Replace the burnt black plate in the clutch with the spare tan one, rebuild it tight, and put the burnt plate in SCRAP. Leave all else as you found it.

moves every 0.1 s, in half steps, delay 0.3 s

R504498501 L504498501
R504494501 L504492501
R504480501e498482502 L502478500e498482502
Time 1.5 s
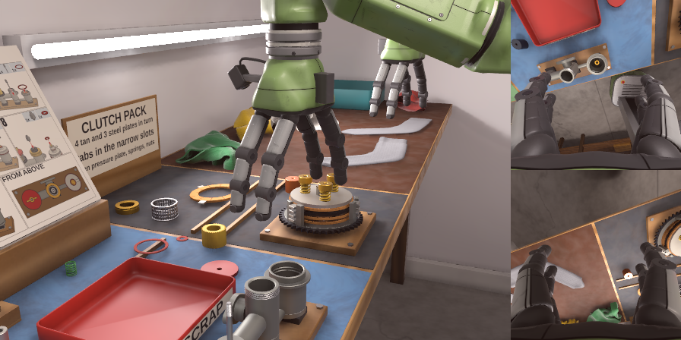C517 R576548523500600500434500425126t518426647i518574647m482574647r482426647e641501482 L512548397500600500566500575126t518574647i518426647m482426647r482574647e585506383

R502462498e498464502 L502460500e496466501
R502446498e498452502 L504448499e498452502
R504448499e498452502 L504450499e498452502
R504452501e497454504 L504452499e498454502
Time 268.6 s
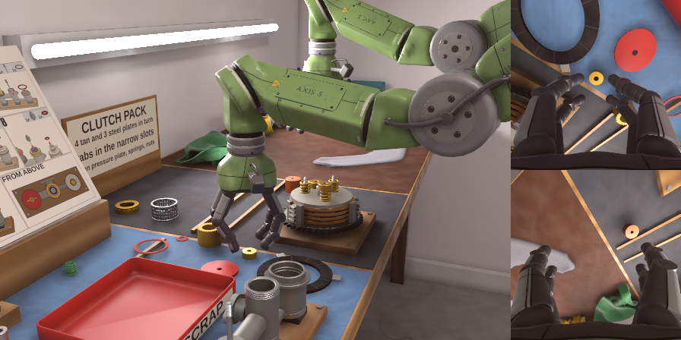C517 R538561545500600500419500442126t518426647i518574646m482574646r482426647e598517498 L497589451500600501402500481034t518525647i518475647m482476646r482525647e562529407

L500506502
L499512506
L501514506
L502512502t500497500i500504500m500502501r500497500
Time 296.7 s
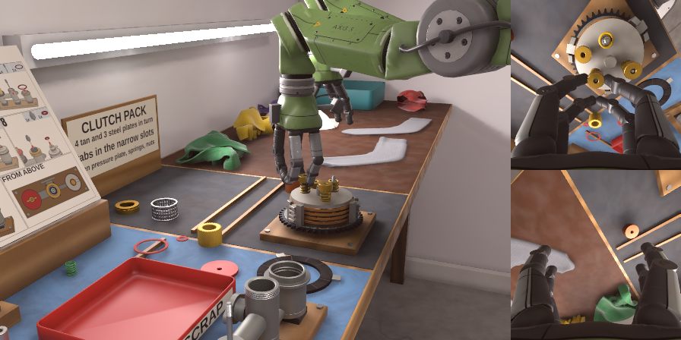C517 R538561545500600500419500442126t518426647i518574646m482574646r482426647e598517498 L519571476500600500523500403019t518517646i518482646m482494642r482507643e567507415

L512498514500620500500
L515498510500620500500
L517498507500618500500
L520496503500620500500
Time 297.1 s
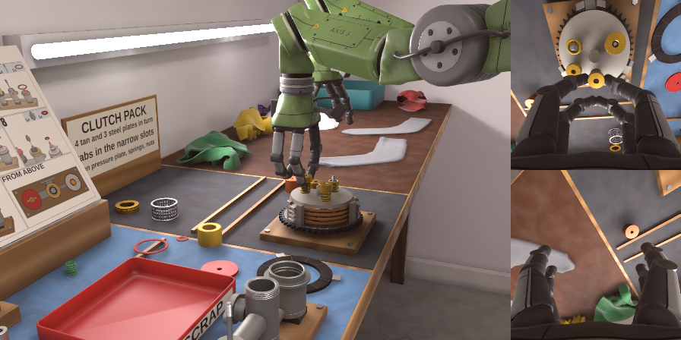C517 R538561545500600500419500442126t518426647i518574646m482574646r482426647e598517498 L520571480500600500441500419018t518517646i518483646m482495642r482506642e566510418

L520498501500620500500
L519498497500610500500t500489496i500515494m500507497r500493497
L513498496500574498500t500497499i500504499m500502499r500498499
L507498497500536498500t500501500i500499500m500499500r500501500
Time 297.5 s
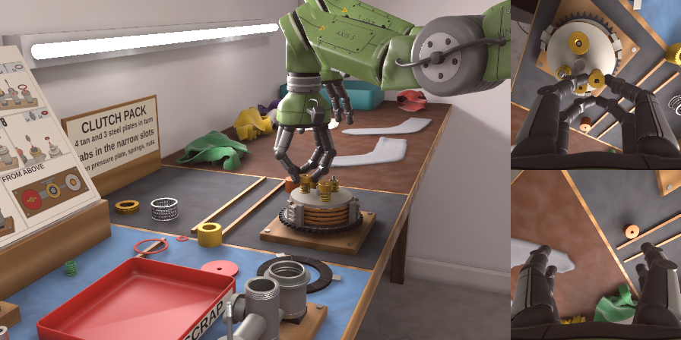C517 R538561545500600500419500442126t518426647i518574646m482574646r482426647e598517498 L523571482500600500400500493018t518517646i518483646m482495642r482506642e567513418

L503498496500512500500t500501500i500499500m500499500r500501500
Lt500501500i500499500m500498500r500502500
Lt500502500i500498500m500498500r500502500
L502498498500500500500t500503499i500497499m500497500r500503500
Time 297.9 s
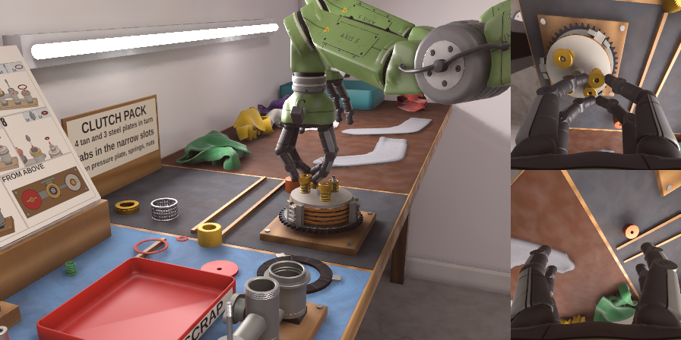C517 R539561545500600500419500442126t518426647i518574646m482574646r482426647e598517498 L525571482500600500407501538022t518519647i518481647m482493643r482507643e567516418

hold
L498500500500474500500t500501500i500499500m500492502r500507502
L490500499500428500500m500490503r500509503
L484498498500394500500m500491503r500509503
L482498497500382500500m500494502r500506502
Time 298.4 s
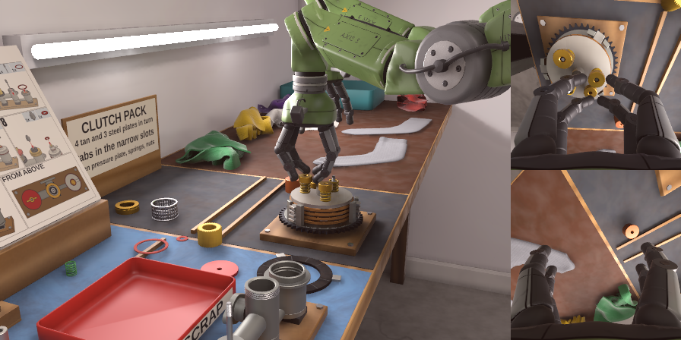C517 R539561545500600500419500442126t518426647i518574646m482574646r482426647e598517498 L525571482500600500407500537028t518522646i518478646m482490643r482511643e567515418

L483498493500380500500m500496501
L486498488500380502500
L490498486500380502500r500501500
L492500483502380500500
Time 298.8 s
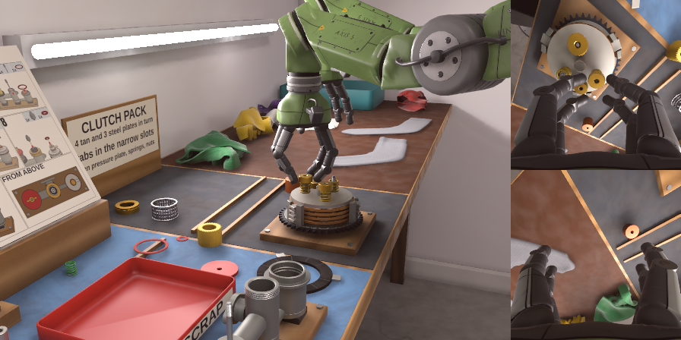C517 R538561545500600500419500442126t518426647i518574646m482574646r482426647e598517498 L522571482501600500403501475028t518522646i518478646m482481646r482520646e566512419

L495500481502382500500r500501500
L497498479500382500500
L501498480500380500500
L505500480500380500500
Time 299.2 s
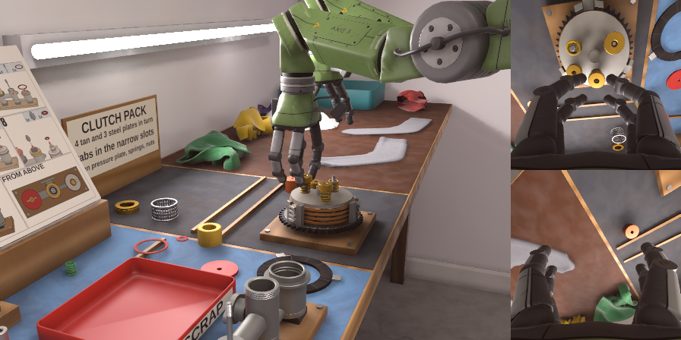C517 R538561545500600500419500442126t518426647i518574646m482574646r482426647e598517498 L520571479500600500457500410028t518522646i518478646m482478646r482521646e566509417

L510500483500380500500t500496500i500505500m500505500r500496500
L512498484500380500500
L512498488500402500500t500496500i500505500r500496500
L509498491500442500500i500499500m500504500r500496500
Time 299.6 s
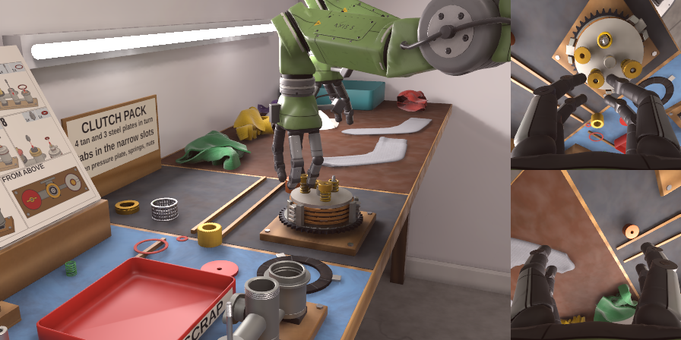C517 R538561545500600500419500442126t518426647i518574646m482574646r482426647e598517498 L519571476500600500540500408028t518522646i518478646m482478646r482522646e567505415

L502500498500502500500t500497499i500506498m500504499r500497499
L493500505500564500500t500492497i500515495m500512496r500489496
L488500510500604500500t500486494i500524490m500519491r500482492
L490498513500618500500t500485494i500524490m500518492r500482492
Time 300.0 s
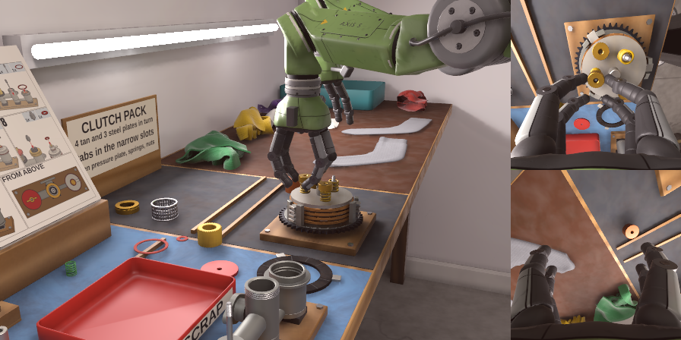C517 R539561545500600500419500442126t518426647i518574646m482574646r482426647e598517498 L521571473500600500588500453023t518519647i518480647m482483646r482517646e569504412

L494498513500620500500t500484493i500524489
L498498516500620500500t500484494i500523490
L502498516500620500500
L506498515502620500500
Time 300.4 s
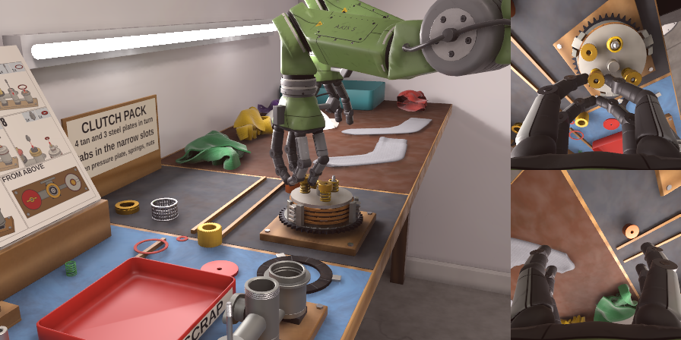C517 R538561545500600500419500442126t518426647i518574646m482574646r482426647e597517498 L520571475500600500545500411018t518517646i518483646m482495642r482507642e567507415

L510498514502620500500
L512498512500620500500
L515498510500620500500
L517498507500620500500
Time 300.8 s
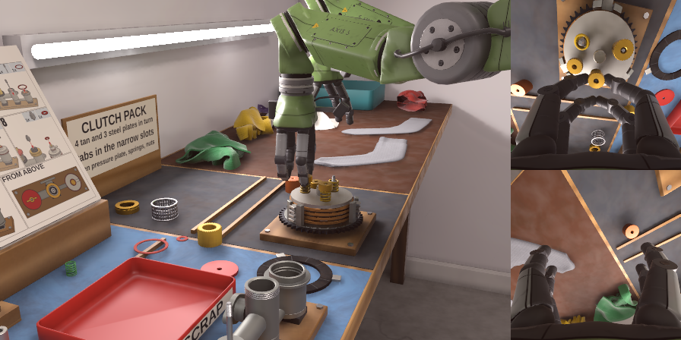C517 R539561545500600500419500442126t518426647i518574646m482574646r482426647e598517498 L519571479500600500462500408018t519517646i518484646m482495642r482506642e566510417

L520498503500620500500
L520498499500620500500
L517498496500598500500t500492497i500512496m500506498r500494498
L511498495500558500500t500499500i500501500m500501500r500499500
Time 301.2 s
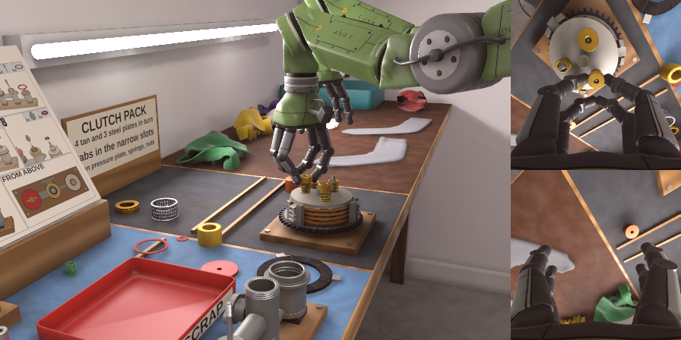C517 R538561545500600500419500442126t518426647i518574646m482574646r482426647e598517498 L522571482500600500405500469018t519517646i518483646m482495642r482506642e566513418

L502498498500498498500t500501500i500499500m500499500r500501500
L492500499500436498500t500501500i500499500m500498500r500501500
L484500500500396500500t500501499i500498499r500502499
L482498495500382502500t500502500i500498500m500498500r500503500
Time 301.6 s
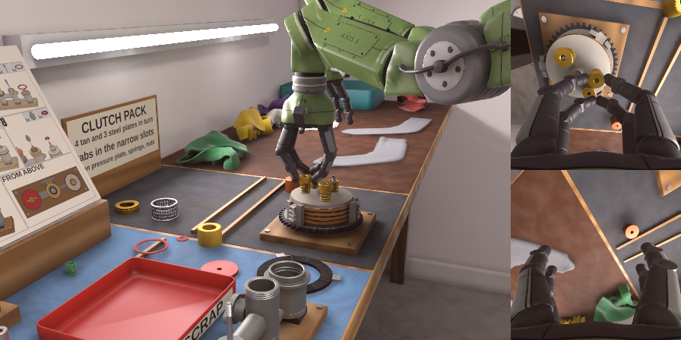C517 R538561545500600500419500442126t518426647i518574646m482574646r482426647e598517498 L525571481500600500406500535020t519519647i518482647m482494643r482507643e567516418

L485498492500380502500t500503500i500497500m500497500r500503500
L486498488500380500500t500501500i500498500m500493501r500506501
L488498486502380500500m500490503r500508503
L490498482502380500500m500490503r500508503
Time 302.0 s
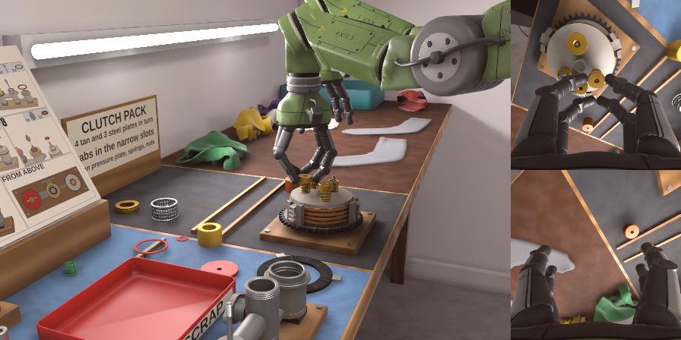C517 R538561545500600500419500442126t518426647i518574646m482574646r482426647e598517498 L522571482500600500403500475024t519520646i518480646m482493643r482509642e566513419

L495500481500380500500m500492502r500506502
L499498482500380500500r500504501
L503500480500380500500r500503501
L505498480500380500500
